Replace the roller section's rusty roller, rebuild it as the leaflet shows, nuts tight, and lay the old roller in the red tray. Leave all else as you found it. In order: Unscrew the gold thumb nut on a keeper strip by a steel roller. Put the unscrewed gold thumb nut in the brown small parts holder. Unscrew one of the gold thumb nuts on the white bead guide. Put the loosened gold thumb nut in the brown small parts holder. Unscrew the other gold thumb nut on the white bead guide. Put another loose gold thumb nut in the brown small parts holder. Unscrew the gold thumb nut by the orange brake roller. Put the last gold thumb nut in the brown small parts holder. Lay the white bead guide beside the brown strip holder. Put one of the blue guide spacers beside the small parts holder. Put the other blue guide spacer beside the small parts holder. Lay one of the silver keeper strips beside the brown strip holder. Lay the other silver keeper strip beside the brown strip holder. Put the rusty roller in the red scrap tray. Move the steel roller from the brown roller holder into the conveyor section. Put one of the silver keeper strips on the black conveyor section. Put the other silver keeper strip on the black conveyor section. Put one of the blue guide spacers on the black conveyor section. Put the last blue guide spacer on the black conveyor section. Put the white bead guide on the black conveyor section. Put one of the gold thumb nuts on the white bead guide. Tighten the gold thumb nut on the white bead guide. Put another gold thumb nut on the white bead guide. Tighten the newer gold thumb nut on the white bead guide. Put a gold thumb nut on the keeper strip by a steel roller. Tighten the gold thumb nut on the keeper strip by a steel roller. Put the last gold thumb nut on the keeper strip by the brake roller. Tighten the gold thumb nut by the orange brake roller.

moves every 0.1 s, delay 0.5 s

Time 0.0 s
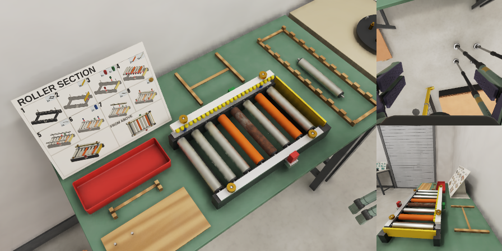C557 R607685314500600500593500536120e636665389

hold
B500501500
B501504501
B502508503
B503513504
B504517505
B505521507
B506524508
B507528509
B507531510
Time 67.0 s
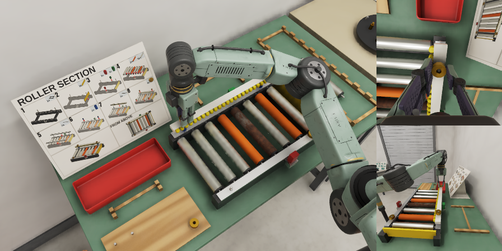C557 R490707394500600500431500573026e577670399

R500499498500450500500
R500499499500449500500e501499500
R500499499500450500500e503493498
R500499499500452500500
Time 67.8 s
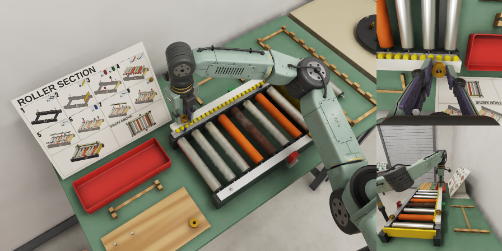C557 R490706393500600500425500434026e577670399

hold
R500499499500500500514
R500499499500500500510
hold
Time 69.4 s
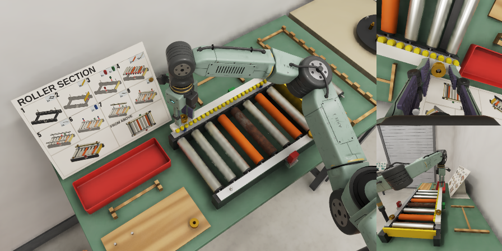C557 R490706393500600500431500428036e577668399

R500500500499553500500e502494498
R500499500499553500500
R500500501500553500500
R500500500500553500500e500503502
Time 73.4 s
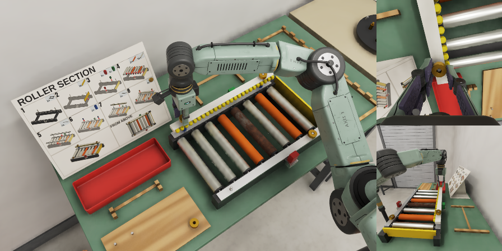C557 R490706393500600500543500410026e580655394

R500499500500449500500e498510503
R500499500500449500500
R500498500500448500500e497509503
R499498500500449500500
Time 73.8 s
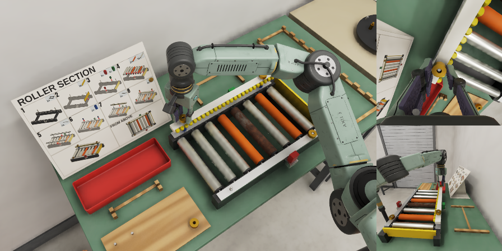C557 R490706393500600500591500459026e579660396

R499498500500452500500e497508502
R499498500500460500500
R499498499500469500500
R499498499500483500500
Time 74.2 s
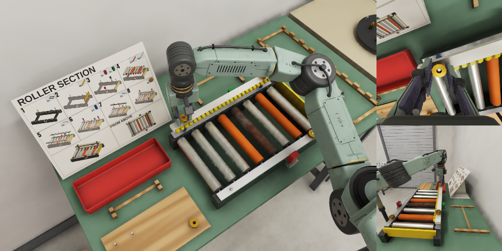C557 R490706393500600500594500535026e578665398

R499498499500495501500
hold
hold
R499498499500489500500
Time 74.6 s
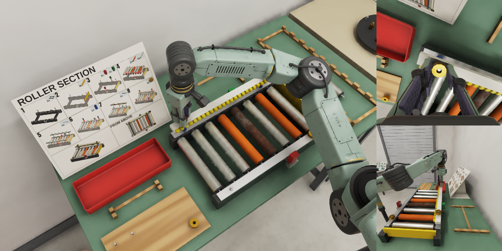C557 R490706393500600500552500585026e577669399

R499498499500476500500e499499499
R499498499500464501500e502490497
R499498499500455501500e502492498
R499498499500452501500
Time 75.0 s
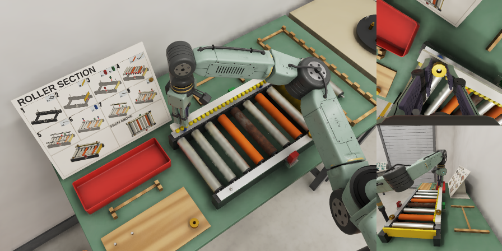C557 R490706393500600500544500590026e577670400

R499498499500451501500e498505501
R499498498500452500500e501494498
R499498498500450500500e501493499
R499498498500451501500
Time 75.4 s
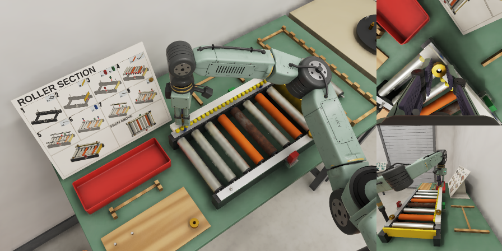C557 R490706393500600500503500600026e577669399

R499498498500451501500e498506501
R499498498500451501500e501495498
R500498498500451501500e502494498
R500498498500451500500
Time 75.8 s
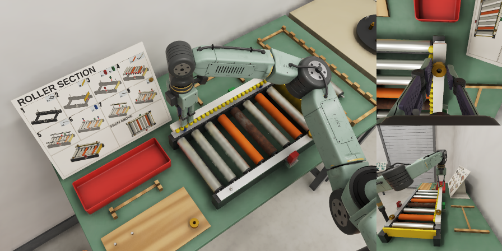C557 R490706394500600500435500576026e577669399

R500497498500451500500e498505502
R500497498499451500500e502494499
R500497498499451500500e502493498
R500498499500450500500
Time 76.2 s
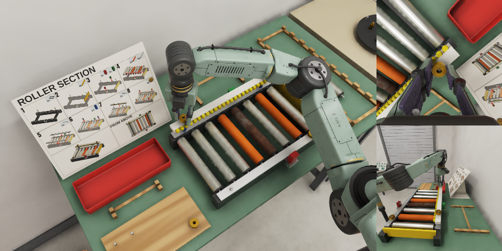C557 R490706394500600500401500511026e577669399

R500500499500453500500e499507502
R500501499499460500500
R500500499500470500500
R500500499500483500500
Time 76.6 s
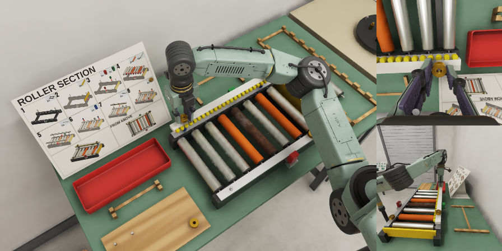C557 R490705393500600500420500440026e577669399

hold
hold
R500490500e500492497
R500481498500502500500
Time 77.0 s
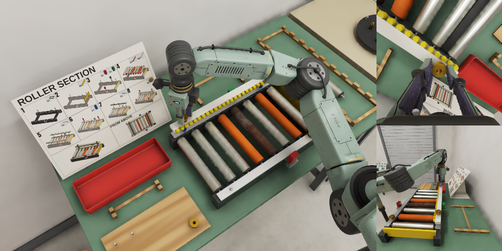C557 R490705393500600500472500404026e576671399

R500480488500512500500
R500486477500523500500
R499495469500532500500e498487495
R498503463500538500500
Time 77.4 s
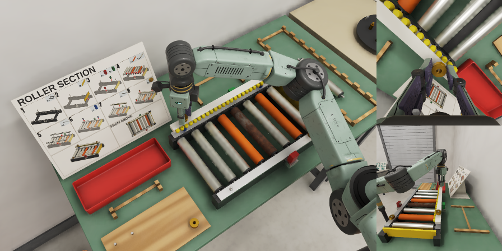C557 R490705393500600500481500402026e576672400

R498506461499540500500e497489495
R498507460499541500500
R499507461499541500500e495487493
R498507459499542500500
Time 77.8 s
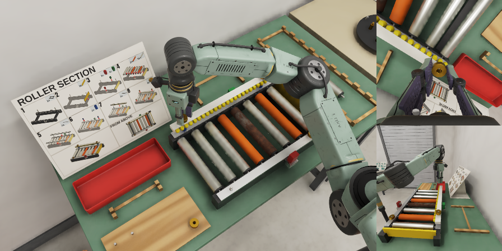C557 R490698386499600500458500409026e575667398

R498507459499542500500e488495493
R498508460500541500500
R498509459500541500500e482504494
R498508461499541500500
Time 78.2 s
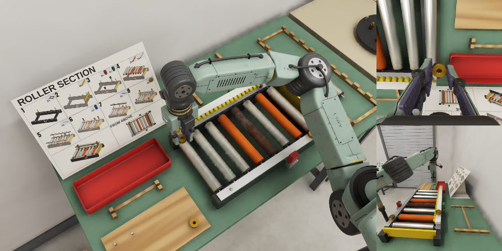C557 R489700369500600500414500449026e573662395

R498514464499542500500e482508495
R499521467499543500500
R499530478500538500500e489509499
R499535489500533500500e490521504
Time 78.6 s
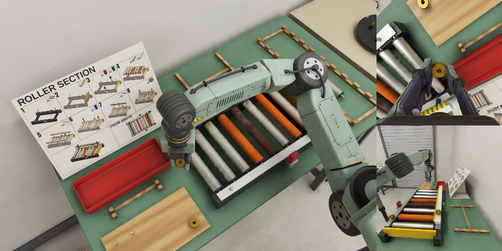C557 R488704351500600501401500511026e569658392

R499539495499529500500
R500539499499526500500
R500530500500519501500
R501521500500513501500
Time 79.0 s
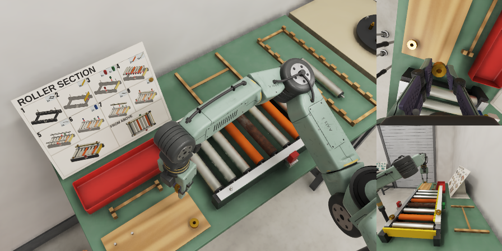C557 R488712336500600500426500567026e561660389

R501510500500507500500
hold
R500500500
R500500500
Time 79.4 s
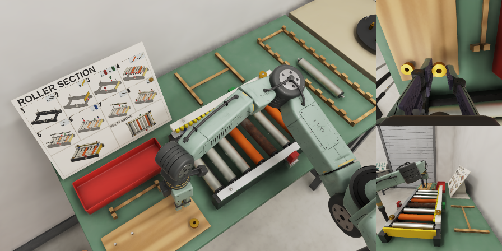C557 R487729334500600500460500592026e558668391

hold
R500503500
R500506500
R500505500
hold
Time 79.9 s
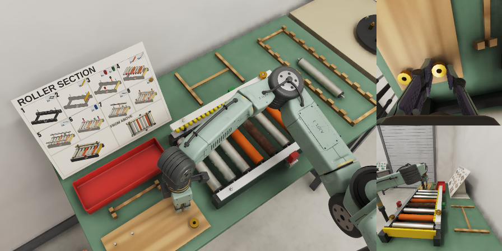C557 R488733334500600500468500595026e558670391

hold
R500502500500500500514
R500502500500500500512
hold
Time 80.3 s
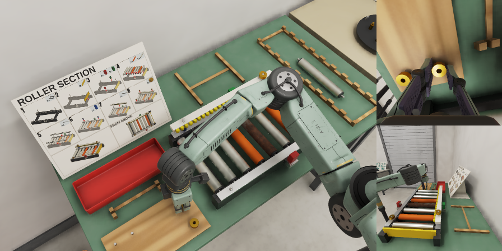C557 R488734334500600500468500595026e557671391

hold
hold
hold
R500493500500501500500
R500481500500504500500
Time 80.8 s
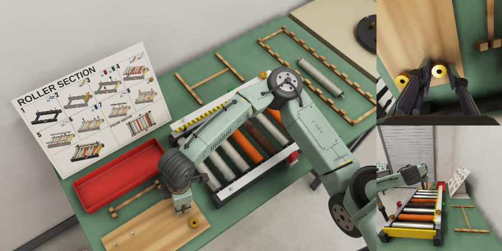C557 R488735334500600500468500595035e557671392

R500468500500507500500e504481496
R501457500500510500500
R506454506500517500500e507489499
R513460517500526500500
R519469528500533499500
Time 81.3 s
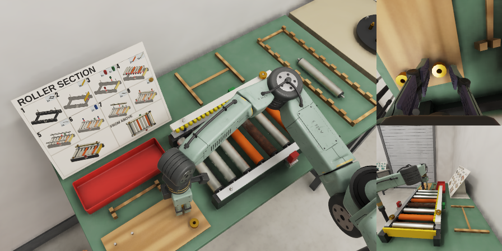C557 R488733334500600500468500595038e557671391

R523475535500538499500
R525480537500541500500e537497513
R527482539500542500500
R527484539499541499500
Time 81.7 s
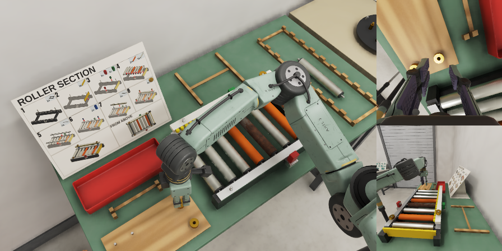C557 R489716335499600500485500599038e560664390

R528486539500540499500
R528487541500540499500
R528489541500539500500e537502504
R527492540500537500500
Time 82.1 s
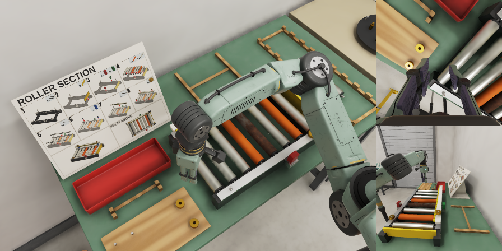C557 R498704349499600500540500592038e575659395

R527496540500536499500
R527497541500536499500
R527499541500535499500
R527500542500534499500e531493492
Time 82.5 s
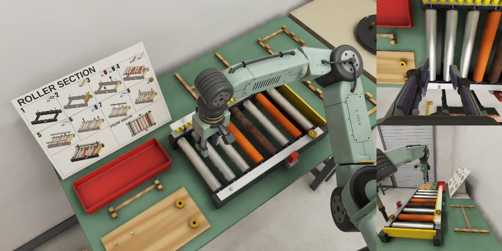C557 R510698366500600500586501551038e594656397

R527500542501534500500
R527499541501534500500e524503495
R528500541500534499500e519510499
R528500543500535499500
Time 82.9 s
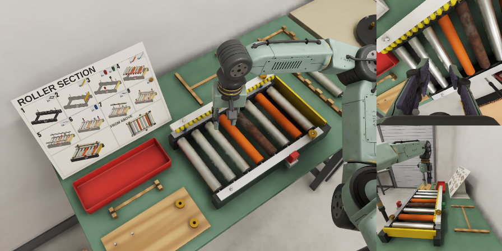C557 R522695384499600499600501497038e610656397

R528500543500534500500
R528500542501534500500
R527500541501534499500
R526502540500535499500e507494494
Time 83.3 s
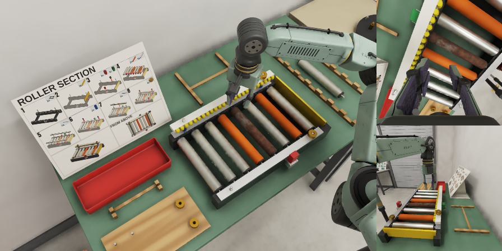C557 R534695403499600500585501447038e622655394

R525506540501536500500
R520512531501533500500
R509518514501524500500
R502516503501514500500
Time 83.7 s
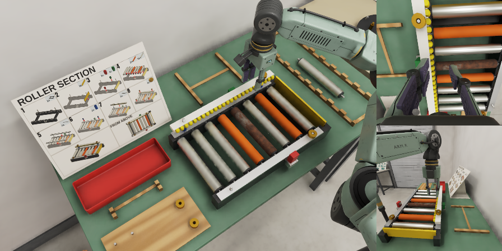C557 R547695422499600499545500411038e629656392

R500508500500506500500
R500502500500501500500
hold
hold
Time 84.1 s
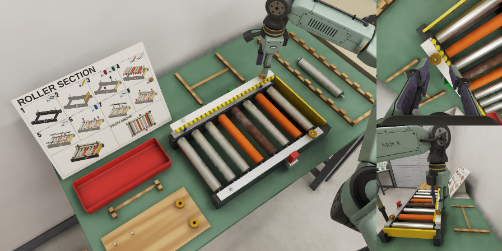C557 R557698438499600499494499400038e632656391

R500502500
R500506500
R500509500e502500500
R500511500
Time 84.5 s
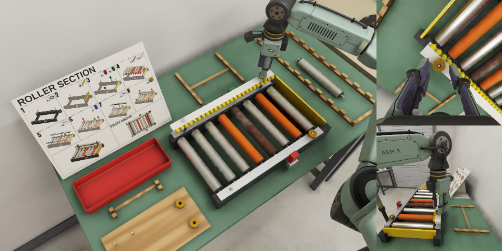C557 R558702439500600500480499402038e633657391

R501509500
R501507500
hold
R500501500
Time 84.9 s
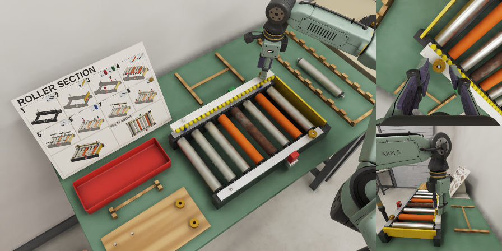C557 R558703439500600500481500402038e633658391

hold
hold
R500500500500500500478
hold
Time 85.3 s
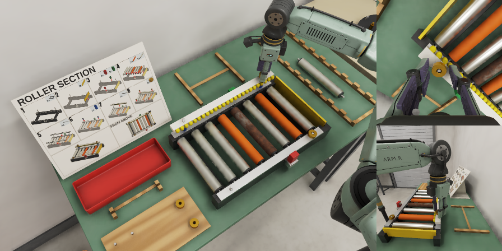C557 R558707439500600500481500402038e634658392

hold
hold
hold
hold
hold
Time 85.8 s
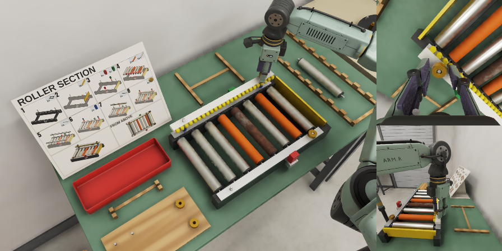C557 R558707439500600500481500402033e634658392

hold
hold
hold
R500500500500488500500
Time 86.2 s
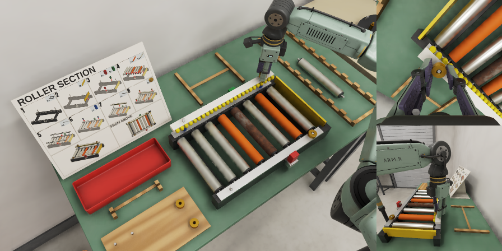C557 R558707439500600500481500402026e634658392

R500500500500475500500
R500500500500463500500e500508503
R500500500500455500500
R500500500500451500500
R500500500501450500500e500511505
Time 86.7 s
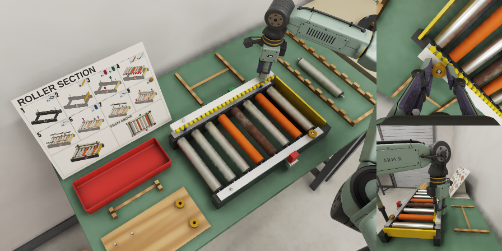C557 R558707439500600500483500401026e634658392

R500500500501450500500
R500500500500450500500e500510504
R500500500500451501500
R500500500500450501500e499510503
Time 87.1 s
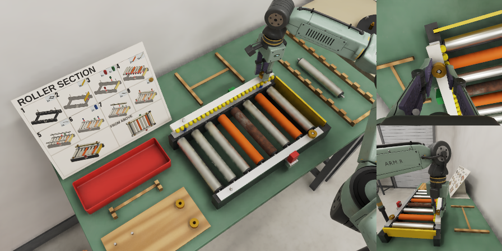C557 R558707439500600500541500409026e634662393

R499500500500450500500e500501500
R499500500500451500500e501495498
R499500500500449501500
R500500500500449501500e500507502
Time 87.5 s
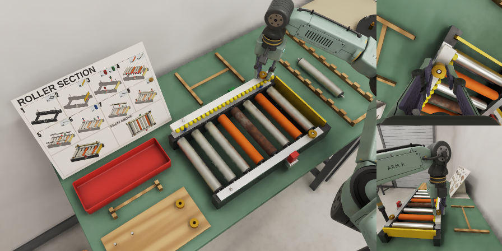C557 R558707439500600500593500463026e634668395

R499500500500450501500e501496498
R499500500500449501500e501495498
R499500499500450500500
R499500499500450500500e500501500
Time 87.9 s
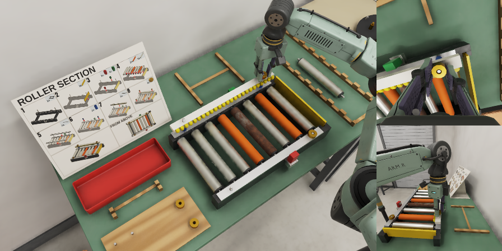C557 R558707439500600500593500537026e634669396

R499500499500450500500e501495498
R500500499500449500500
R500500499500450500500e500507502
R500500499500451500500e501496498
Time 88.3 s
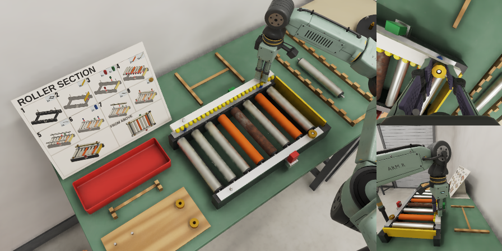C557 R558707439500600500541500591026e634669396

R500500499500450500500e501495498
R500500499500450500500
R500500499500450500500e501500500
R500500499500450500500e501493497
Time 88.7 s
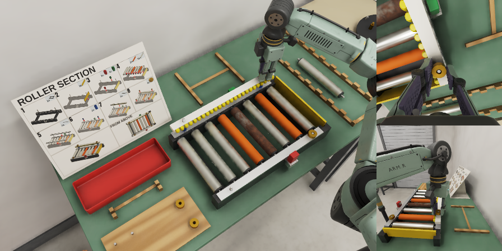C557 R558707440500600500467500594026e634670396

R500500499500451500500
R500500499500451500500e500507502
R500500499500450500500e501496498
R501500500500451500500e501495498
